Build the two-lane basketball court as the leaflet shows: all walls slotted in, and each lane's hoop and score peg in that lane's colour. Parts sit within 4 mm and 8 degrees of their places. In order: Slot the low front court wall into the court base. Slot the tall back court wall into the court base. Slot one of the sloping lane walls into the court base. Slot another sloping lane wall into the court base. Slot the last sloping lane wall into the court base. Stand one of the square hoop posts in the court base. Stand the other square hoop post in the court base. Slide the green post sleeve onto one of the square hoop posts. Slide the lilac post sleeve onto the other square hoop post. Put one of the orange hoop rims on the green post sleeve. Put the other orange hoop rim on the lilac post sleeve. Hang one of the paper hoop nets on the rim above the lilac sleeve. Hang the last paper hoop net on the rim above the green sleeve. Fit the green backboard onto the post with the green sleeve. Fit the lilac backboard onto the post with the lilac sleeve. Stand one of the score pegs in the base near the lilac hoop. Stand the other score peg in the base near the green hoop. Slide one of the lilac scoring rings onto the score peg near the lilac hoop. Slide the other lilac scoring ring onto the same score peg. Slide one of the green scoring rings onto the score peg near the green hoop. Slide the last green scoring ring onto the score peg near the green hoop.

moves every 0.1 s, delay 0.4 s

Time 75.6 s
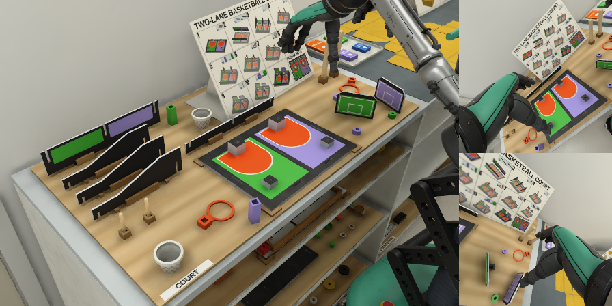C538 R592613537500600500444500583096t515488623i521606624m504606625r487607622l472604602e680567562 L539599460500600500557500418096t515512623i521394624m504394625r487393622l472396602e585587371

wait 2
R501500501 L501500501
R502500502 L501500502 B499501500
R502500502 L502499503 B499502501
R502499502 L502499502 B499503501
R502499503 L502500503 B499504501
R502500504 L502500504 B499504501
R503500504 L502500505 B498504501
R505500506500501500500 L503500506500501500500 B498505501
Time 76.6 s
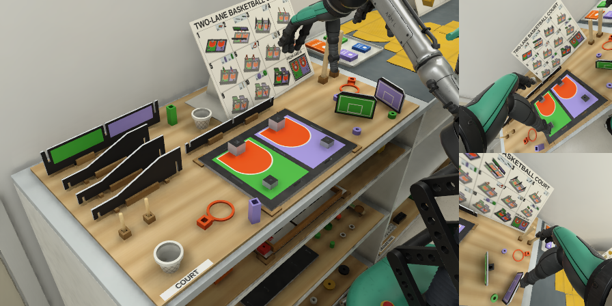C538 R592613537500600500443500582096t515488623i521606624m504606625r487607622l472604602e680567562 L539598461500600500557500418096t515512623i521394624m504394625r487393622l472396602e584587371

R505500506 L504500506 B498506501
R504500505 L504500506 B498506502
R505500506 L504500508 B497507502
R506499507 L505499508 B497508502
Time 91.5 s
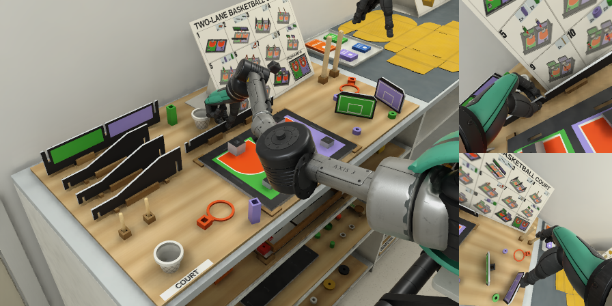C538 R592613537500600500444500583096t515488623i521606624m504606625r487607622l472604602e683587486 L493665496500600500570500429000t516460624i526447625m506446624r490460563l479461557e521613394

L502480498i493516493r500500497l500500498
L502476497
L507476492e488490491
L516481484t505469484i497517492r499499499l500499499
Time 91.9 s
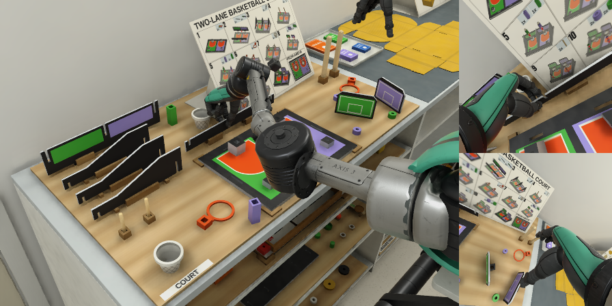C538 R592613537500600500444500583096t515488623i521606624m504606625r487607622l472604602e683587486 L493661496500600500570500429000t516461624i527447625m507446624r491460560l479461554e520612393

L524489476
L529494472
L531498470i501518492m498512494r500499499l500499499
L532500468
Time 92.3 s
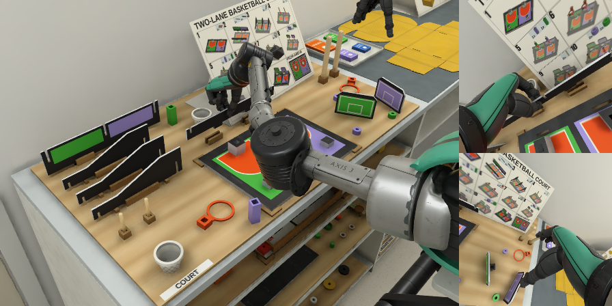C538 R592613537500600500444500583096t515488623i521606624m504606625r487607622l472604602e683587486 L496652493500600500570500429000t515460624i521446625m507447624r490460558l479461552e515609389

L532501468e489504479
L532501468t503469484i503521490m502509495r500498499l500499500e491502481
L533500468
L533501468t501470484
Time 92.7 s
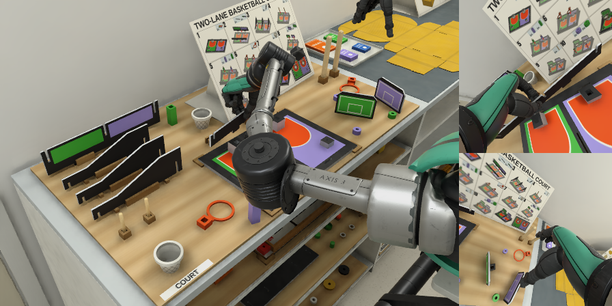C538 R592613537500600500444500583096t515488623i521606624m504606625r487607622l472604602e683587486 L507650482500600501570501429000t516460624i517445625m504449624r490459557l478459551e509612379

L532501469i498518491m498512493
L532501469
L533501470t501469484i496515493e498503492
L533503470i494510496e499502494
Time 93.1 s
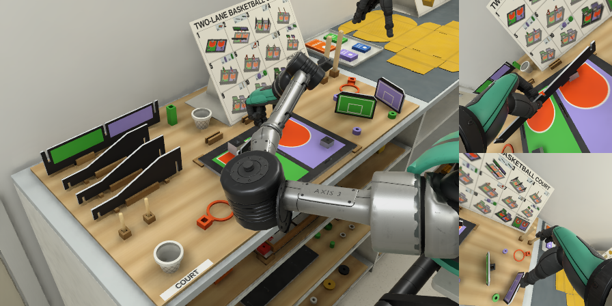C538 R592613537500600500444500583096t515488623i521606624m504606625r487607622l472604602e683587486 L523650467500600501570501428000t517460624i522446625m508447625r490457556l478458551e505613371

L527507476e500505496
L518515483t505467483i495513494e501508496
L510519490
L505519496t505468484i495515493
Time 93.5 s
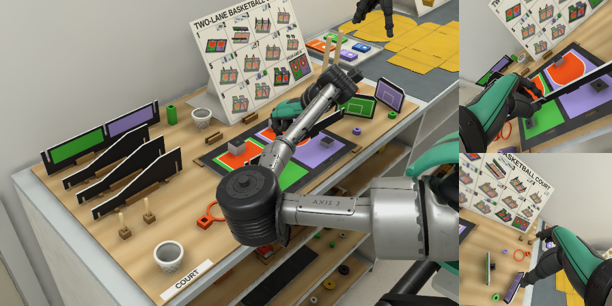C538 R592613537500600500444500583096t515488623i521606624m504606625r487607622l472604602e683587486 L535651456500600501570501428000t513462624i526449624m501447624r490457556l478458551e505615367

L502516498
L501511499
L501506499
hold
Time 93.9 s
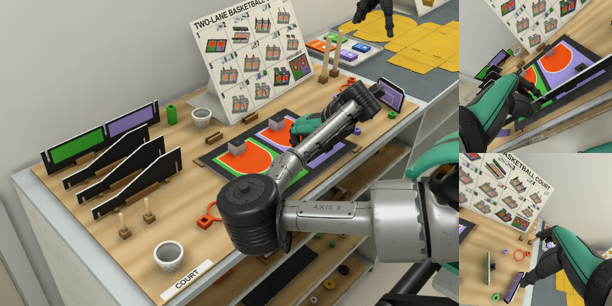C538 R592613537500600500444500583096t515488623i521606624m504606625r487607622l472604602e683587486 L542657449500600500570500428000t513461624i525447625m501447624r490457556l478458551e505619365

L500501500i493515492m504514492
hold
hold
L500499500t504469484i502518492m502512493
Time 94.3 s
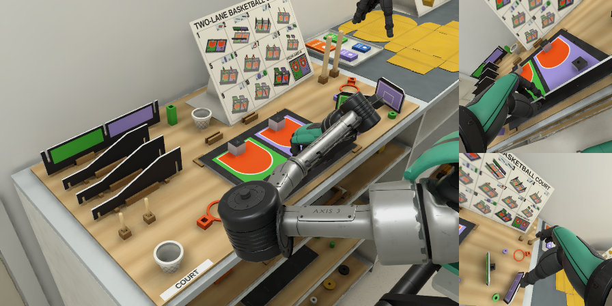C538 R592613537500600500444500583096t515488623i521606624m504606625r487607622l472604602e683587486 L542661449500600500570500429000t514461624i526448625m501447624r490457556l478458551e506620365

hold
Lt502469484m500511494
Li492513494
hold
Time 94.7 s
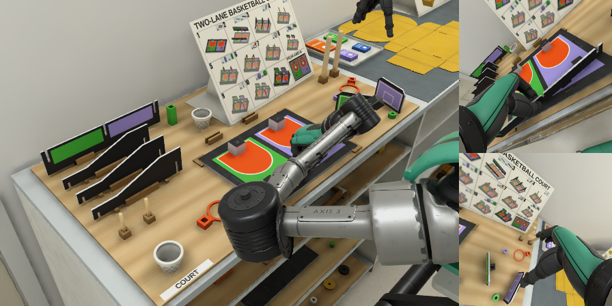C538 R592613537500600500444500583096t515488623i521606624m504606625r487607622l472604602e683587486 L542661449500600500570500428000t515460624i520446625m505448624r490457556l478458551e506620365

Lt504469484m499516491
Li498516492
hold
hold
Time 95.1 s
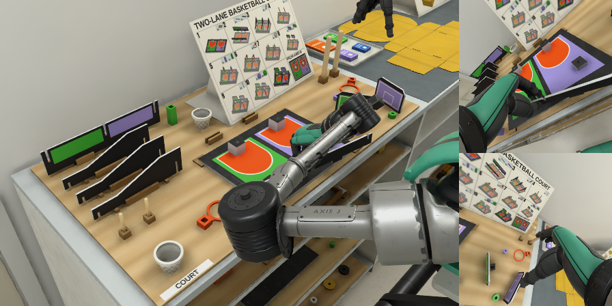C538 R592613537500600500444500583096t515488623i521606624m504606625r487607622l472604602e683587486 L542661449500600500570500429000t513460624i523448625m505445625r490457556l478458551e506620365

Lt508469484m497513493
hold
Lt509469484
hold
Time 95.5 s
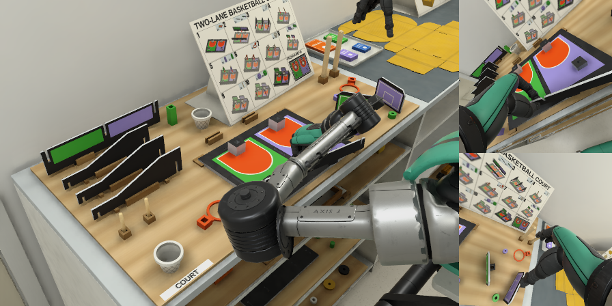C538 R592613537500600500444500583096t515488623i521606624m504606625r487607622l472604602e683587486 L542661449500600500570500429000t511460623i518448624m508446624r490457556l478458551e506620365

hold
Lt510469485i502517493m499514493
hold
hold
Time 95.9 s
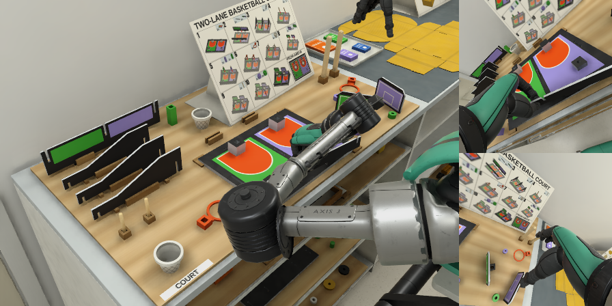C538 R592613537500600500444500583096t515488623i521606624m504606625r487607622l472604602e683587486 L542661449500600500570500428000t511460623i517447625m506445625r490457556l478458551e506620365

Lt506468484i493517491m504514492
hold
Li492518490
hold
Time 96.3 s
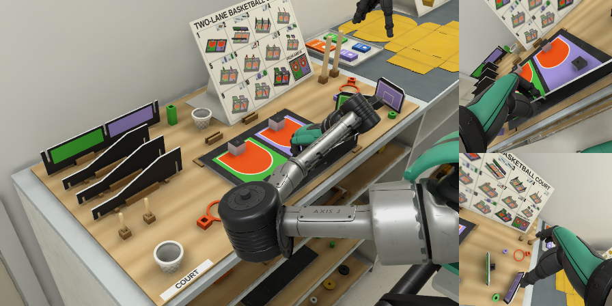C538 R592613537500600500444500583096t515488623i521606624m504606625r487607622l472604602e683587486 L542661449500600500570500429000t516462624i528449625m501447625r490457556l478458551e506620365

Lt500493498i498499500m503507496
Lt498499501i498498501m500501500
Li498498500
Li497501500m499500500
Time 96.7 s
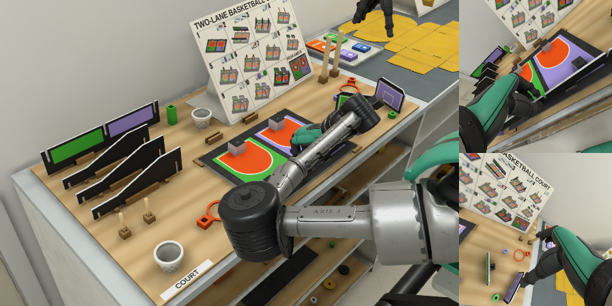C538 R592613537500600500444500583096t515488623i521606624m504606625r487607622l472604602e683587486 L542661449500600500570500428000t516461624i524447625m501448624r490457556l478458551e506620365

Lt498496498i497503498m500501499
Lt499495497i497505498
hold
hold
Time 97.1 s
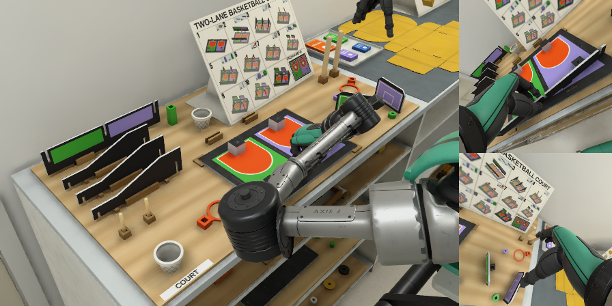C538 R592613537500600500444500583096t515488623i521606624m504606625r487607622l472604602e683587486 L542661449500600500570500428002t515463626i523444626m501447625r490457556l478458551e506620365

hold
hold
hold
hold
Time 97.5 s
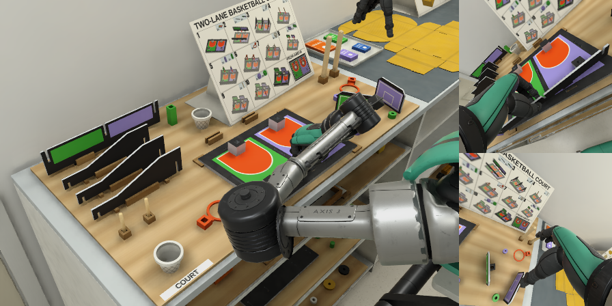C538 R592613537500600500444500583096t515488623i521606624m504606625r487607622l472604602e683587486 L542661449500600500570500429001t513463624i519445625m501447624r490457556l478458551e506620365

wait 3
L500501500502503500500
L501502500503507500500
L501502500503508500500
L501502500503507500500
hold
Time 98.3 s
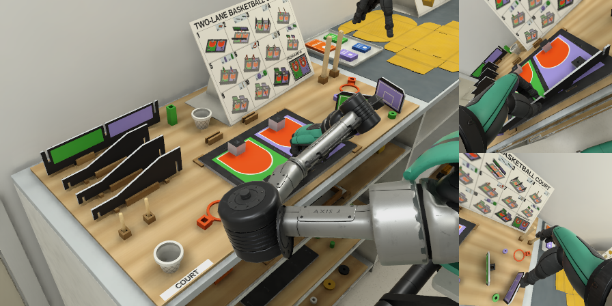C538 R592613537500600500444500583096t515488623i521606624m504606625r487607622l472604602e683587486 L542662449500600502568501426001t513463624i519445625m501447624r490457556l478458551e505620364

L500500500501502500500
L500500500
hold
hold
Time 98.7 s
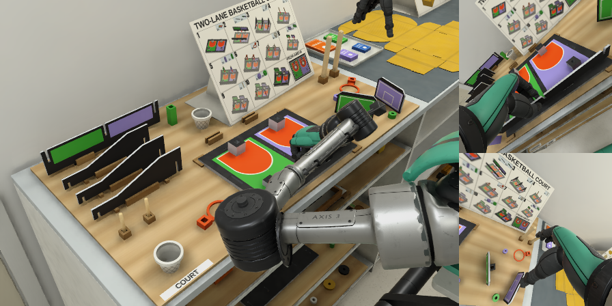C538 R592613537500600500444500583096t515488623i521606624m504606625r487607622l472604602e683587486 L543662449500600505562504421001t513463624i519445625m501447624r490457556l478458551e504620360

hold
L500500500500499500500
L499501500
hold
L499501500
hold
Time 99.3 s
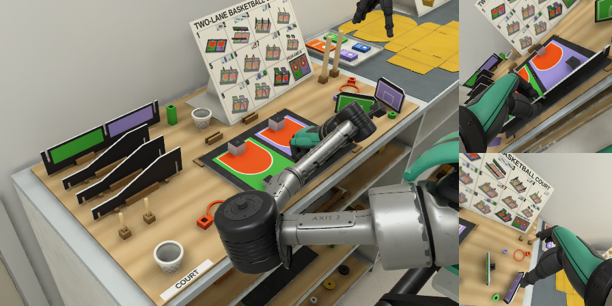C538 R592613537500600500444500583096t515488623i521606624m504606625r487607622l472604602e683587486 L543663449500600505561504421001t513463624i519445625m501447624r490457556l478458551e504620360

hold
hold
hold
L501500500
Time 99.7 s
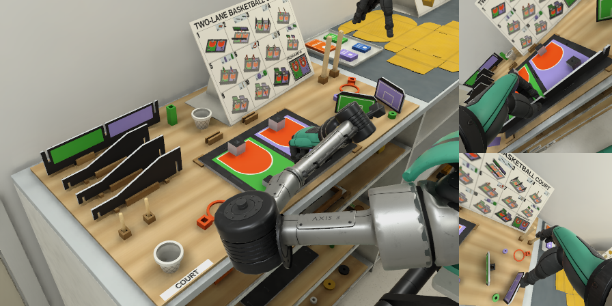C538 R592613537500600500444500583096t515488623i521606624m504606625r487607622l472604602e683587486 L542663449500600505561504421001t513463624i519445625m501447624r490457556l478458551e504621360

L500501500
L500502500
hold
L500501499
L500502499t501496500i502501501
Lt501494500m501503499
L500501500t502492499i502502500m501504499
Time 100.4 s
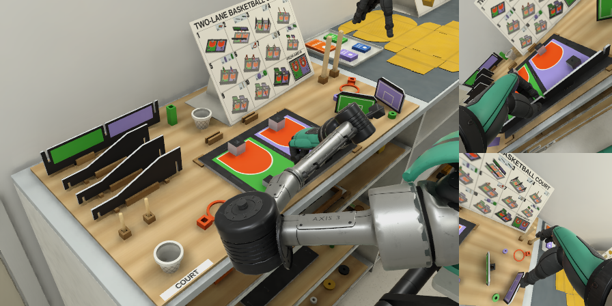C538 R592613537500600500444500583096t515488623i521606624m504606625r487607622l472604602e683587486 L542664449500600505561504421001t513463624i519445625m501447624r490457556l478458551e504621360

Lt502490498i502503498m501505498
Lt502489497i502501499m502506497
Lt502489496m502506497
hold
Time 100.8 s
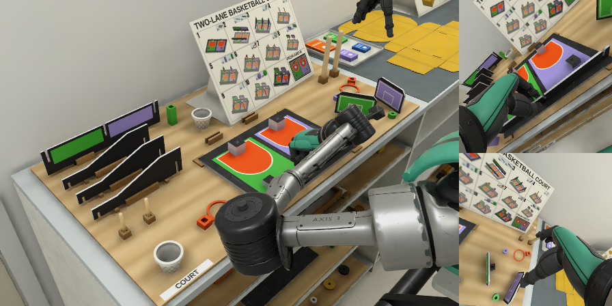C538 R592613537500600500444500583096t515488623i521606624m504606625r487607622l472604602e683587486 L542664449500600505562504421001t514462625i521445626m501447625r490457556l478458551e504621359

hold
L500501500500499500500
L500502500
L501502500
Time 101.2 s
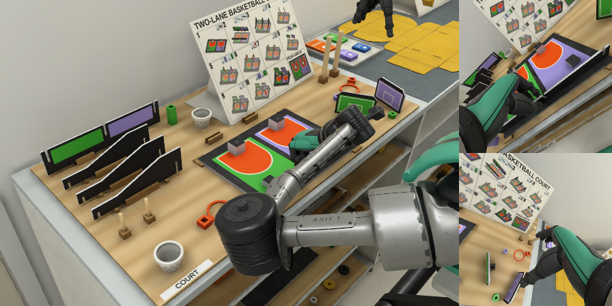C538 R592613537500600500444500583096t515488623i521606624m504606625r487607622l472604602e683587486 L542664449500600505561504421001t515461625i523444626m501447625r490457556l478458551e505621359

L501502500
hold
Lt499499499i497504499m500502499
Li497506498m500502498
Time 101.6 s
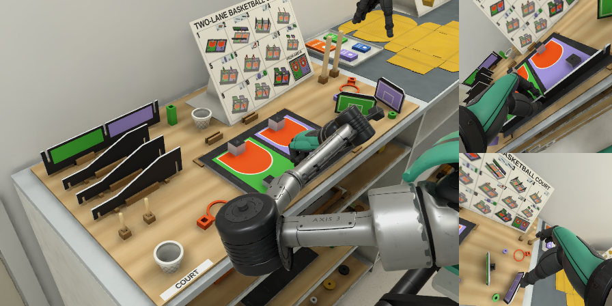C538 R592613537500600500444500583096t515488623i521606624m504606625r487607622l472604602e683587486 L542665449500600505562504422001t515461625i523444626m501447625r490457556l478458551e505621360

Lt499498498i497507497m501503497
Li499505498m501502498
Lt500498499i501500500m500500501
Lt501499501i501497501m499498502
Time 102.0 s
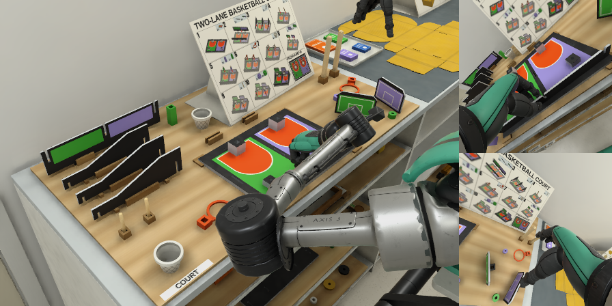C538 R592613537500600500444500583096t515488623i521606624m504606625r487607622l472604602e683587486 L543665449500600505562504422002t514463625i521446625m501448624r490457556l478458551e505622360

Lt501500501i501497501
Lt501501500i500497500m499497500
Lt500502500i500497500m499497500
Lt500505499i500493500m500493500r500502502l500501502
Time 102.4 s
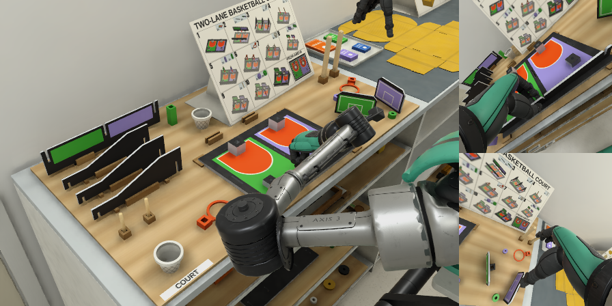C538 R592613537500600500444500583096t515488623i521606624m504606625r487607622l472604602e683587486 L543665449500600505562504422003t514464625i521445625m501447624r490457556l478458551e505622360

Lt500508500i501491500m502489501r500501504l501502503
Li502493500m504491501r500503504l501502506
Li502496500r500501505l500501504
Lm503498500r500500504
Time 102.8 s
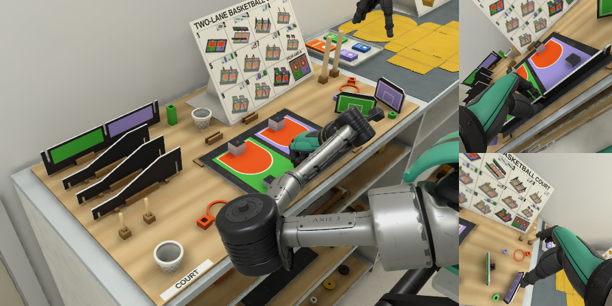C538 R592613537500600500444500583096t515488623i521606624m504606625r487607622l472604602e683587486 L543665449500600505562504422012t515467625i521439626m500441625r490458557l478459552e505622360

Lm502499500r500500504l500500502
Lm502500500r500500502
Lr500500502
Lr500500502l501500501
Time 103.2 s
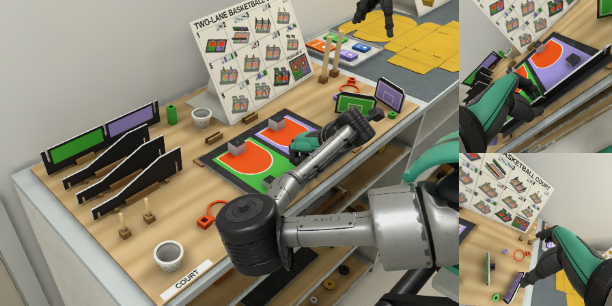C538 R592613537500600500444500583096t515488623i521606624m504606625r487607622l472604602e683587486 L543665449500600505562504422023t515473625i523434626m504434626r490459562l478460557e505622360

hold
Ll500500501
L500499499
L500496499
L500491500
L500486500
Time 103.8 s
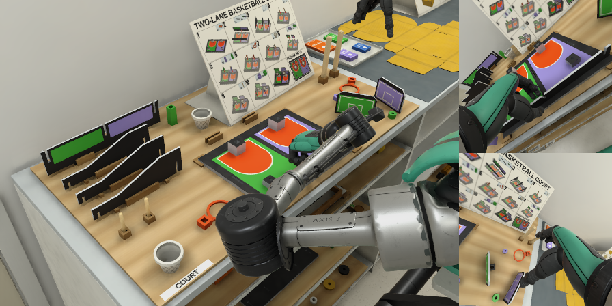C538 R592613537500600500444500583096t515488623i521606624m504606625r487607622l472604602e683587486 L543665449500600505562504422024t515473625i523434626m506434626r490460566l479461559e505622360

L499483500e497490503
L494478501500499500500
L488474502499498500500
L483471502498497500500
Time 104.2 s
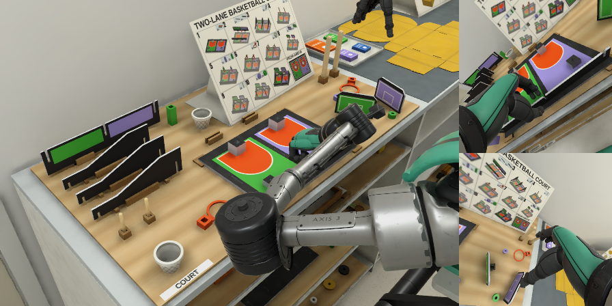C538 R592613537500600500444500583096t515488623i521606624m504606625r487607622l472604602e683587486 L543662449500600505562504422024t515473625i523434626m506434626r490460566l478461559e504621360

L479470503498496500500
L476470502498495500500
L477471502498496500500
L481476502498496500500
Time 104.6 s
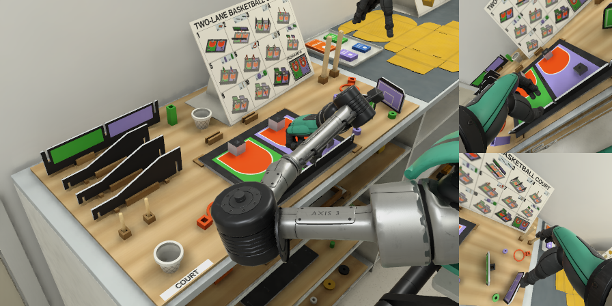C538 R592613537500600500444500583096t515488623i521606624m504606625r487607622l472604602e683587486 L537650450500600503565503424024t515473625i523434626m506434626r490460566l478461559e503615361

L487483501
L494491500499499500500e498492501
L498497500
hold
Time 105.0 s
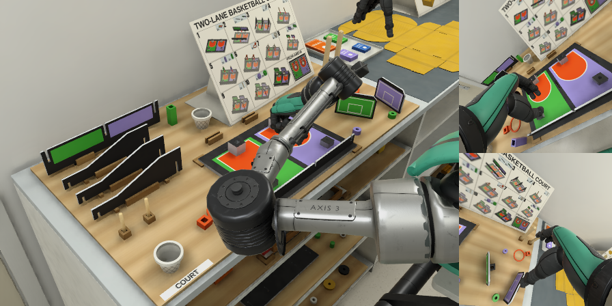C538 R592613537500600500444500583096t515488623i521606624m504606625r487607622l472604602e683587486 L529640451500600501569500428024t515473625i523434626m506434626r490460566l478461559e501610361

hold
hold
R501500499
R503500499 B502501500
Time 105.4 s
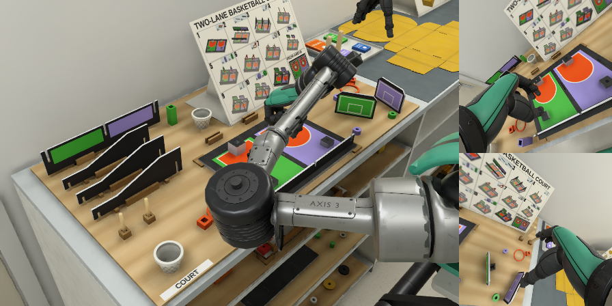C538 R592613537500600500444500583096t515488623i521606624m504606625r487607622l472604602e683587486 L527638451500600500570500428024t515473625i523434626m506434626r490460566l478461559e501608361

R505500499 B504503500
R505500499 B506504500
R506499498 B507504500
R509499497 B508504500
R511500497 B509505501
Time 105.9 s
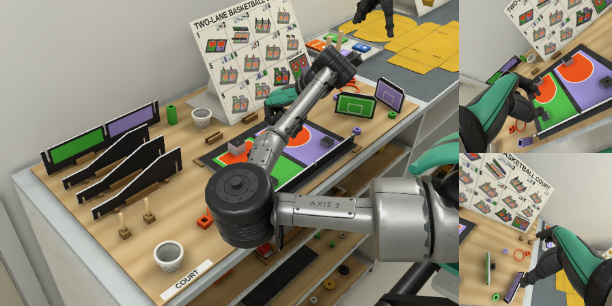C538 R593613537500600500444500583096t515488623i521606624m504606625r487607622l472604602e683587486 L526638451500600500570500428024t515473625i523434626m506434626r490460566l478461559e500608361

R512500497 B510506501
R513499497 B511507500
R513499496 B512508500
R514499496 B513508500
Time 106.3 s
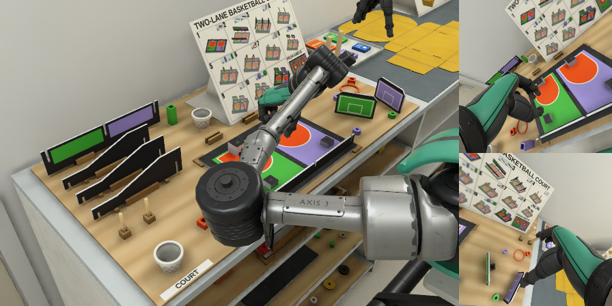C538 R592613537500600500444500583096t515488623i521606624m504606625r487607622l472604602e682588485 L522638452500600500570500428024t515473625i523434626m506434626r490460566l478461559e496608362

R515500495 B513508501
R517500496 B514508501
R517500496 B514509500
R516500496 B514509500
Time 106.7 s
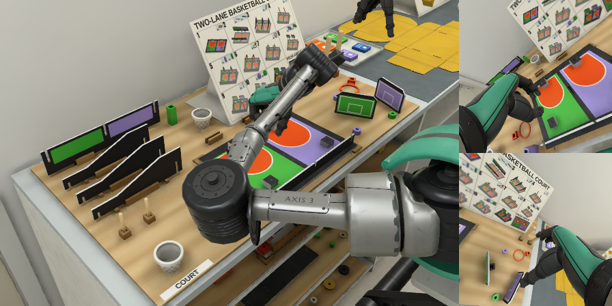C538 R592613537500600500444500583096t515488623i521606624m504606625r487607622l472604602e681590484 L516638453500600500570500428024t515473625i523434626m506434626r490460566l478461559e490608363

R515500495 B514509500
R516499495 B514508501
R516499496 B513508501
R515500496 B513508500
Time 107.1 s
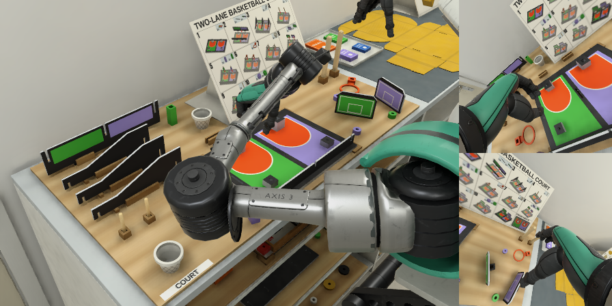C538 R592613537500600500444500583096t515488623i521606624m504606625r487607622l472604602e679592482 L511638455500600500570500428024t515473625i523434626m506434626r490460566l478461559e484608365

R514500496 B512507500
R512500496 B511506500
R512500497 B510506500
R511499498 B509506500
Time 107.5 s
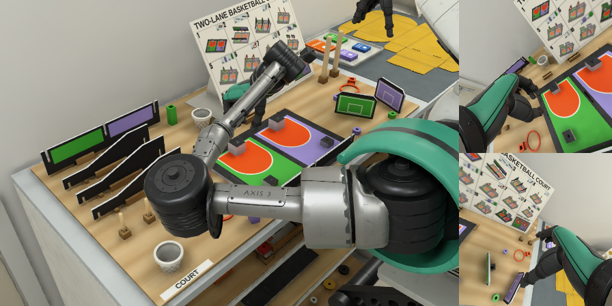C538 R592613537500600500444500583096t515488623i521606624m504606625r487607622l472604602e677594480 L504638456500600500570500428024t515473625i523434626m506434626r490460566l478461559e477608367

R509499498 B508505501
R507499497 B506504501
R506500498 B505503500
R505500499
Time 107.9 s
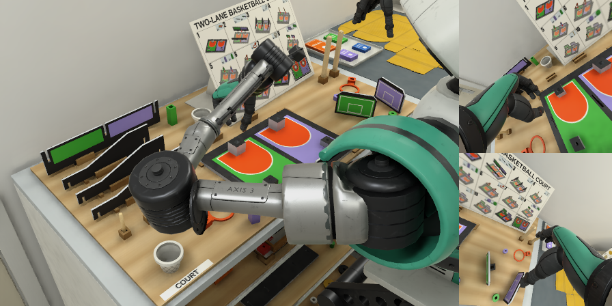C538 R592613537500600500443500583096t515488623i521606624m504606625r487607622l472604602e676595478 L498638458500600500570500428024t515473625i523434626m506434626r490460566l478461559e472608368

B502501500
hold
hold
hold
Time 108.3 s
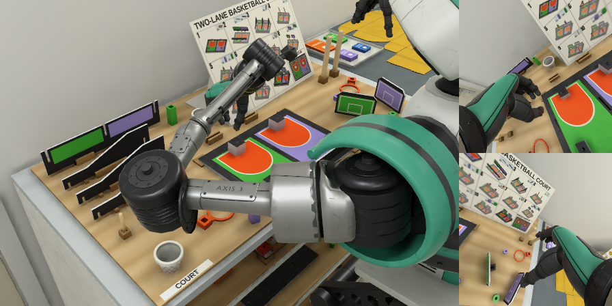C538 R592613537500600500443500582096t515488623i521606624m504606625r487607622l472604602e675596477 L495638458500600500570500429024t515473625i523434626m506434626r490460566l478461559e470608368

hold
hold
L489500503t500503500i500497500m500497500
L477500506
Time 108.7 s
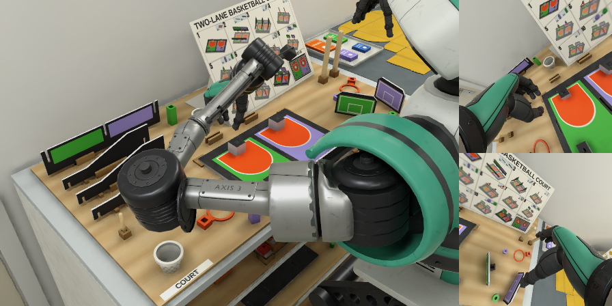C538 R592613537500600500443500582096t515488623i521606624m504606625r487607622l472604602e674596477 L495638458500600500570500429024t515473625i523434626m506434626r490460566l478461559e469608368

L465500508
L458500510
L454500511
L453500512
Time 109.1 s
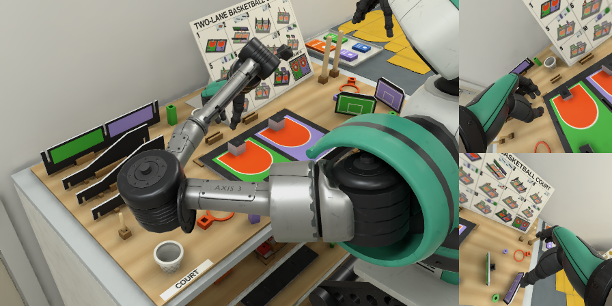C538 R592613537500600500443500582096t515488623i521606624m504606625r487607622l472604602e674596477 L489638460500600500570500428029t514475625i523431626m506431626r490460566l478461559e469608367

L453500512e499495499
L454499512
L453499512
L453501512
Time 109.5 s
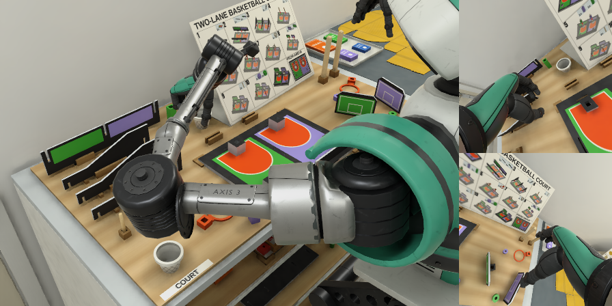C538 R592613537500600500443500582096t515488623i521606624m504606625r487607622l472604602e674596477 L469638465501600499570499429030t514476625i523431626m506431626r490460566l478460559e469608365

L452501512
L452500512
L452499512
L454500512
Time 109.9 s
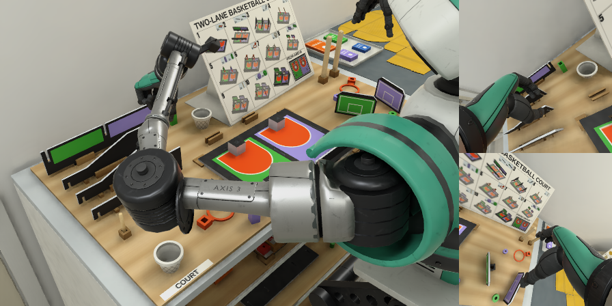C538 R592613537500600500443500582096t515488623i521606624m504606625r487607622l472604602e674596477 L451638469501600499570499428030t514476625i523431626m506431626r490460566l478460559e469606368

L457503512
L461507511
L469512509
L478515507
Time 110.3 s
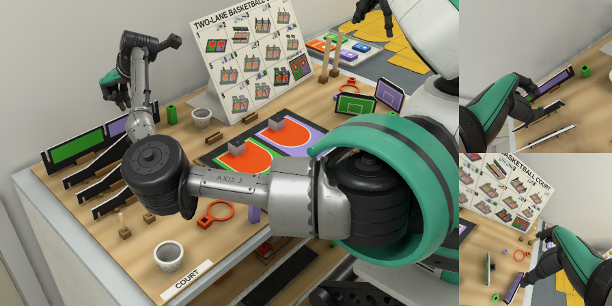C538 R592613537500600500443500582096t515488623i521606624m504606625r487607622l472604602e674596477 L431638474501600499570499428030t514476625i523431626m506431626r490460566l478460559e471604376

L486512504
L493508502
L497503501
hold
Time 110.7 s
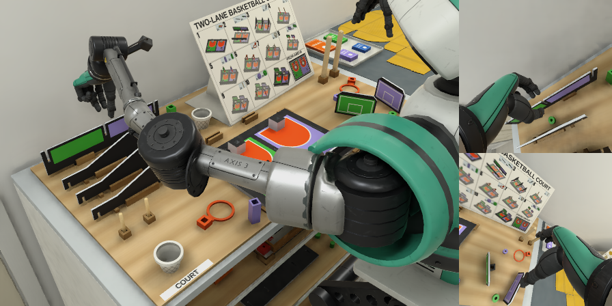C538 R592613537500600500443500582096t515488623i521606624m504606625r487607622l472604602e674596477 L416644478501600500570499429030t514476625i523431626m506431626r490460566l478460559e476603387

hold
hold
hold
L500504500
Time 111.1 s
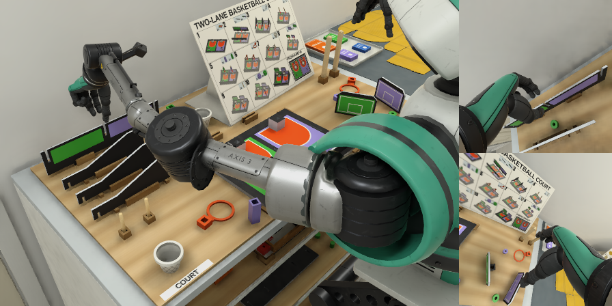C538 R592613537500600500443500582096t515488623i521606624m504606625r487607622l472604602e674596477 L415645478500600500570500429030t514476625i523431626m506431626r490460566l478460559e477603389

L500508500
L500512500
L499514501
L499515501
L499514500
